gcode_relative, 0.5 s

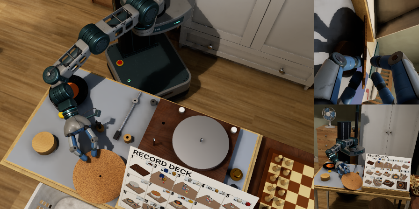R 666 -542 854, 94 3 -34, 27 -69 67, 29, tips 0 -21 158, 23 0 157, 0 27 158, -24 0 158. Base. Camera 1121 -487 2053, -40 20 -89, 43 90 1

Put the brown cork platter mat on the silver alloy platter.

G91 G1 X0.0 Y0.0 Z0.0 A0.0 B0.0 C0.0 S9.7
M100 (thumb) 0.0 8.7 0.2
M100 (index) -6.8 0.0 0.0
M100 (middle) 0.0 -6.6 0.0
M100 (ring) 6.9 0.0 0.1
